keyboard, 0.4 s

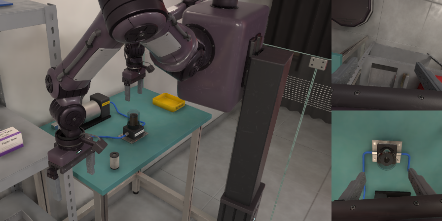R -104 616 1275, 0 100 0, -50 0 -87, 81. L -203 574 646, 0 100 0, -50 0 -87, 110. Base. Camera 831, 3 47 88, 100 -6 0

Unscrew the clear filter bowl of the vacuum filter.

R> f50 e8
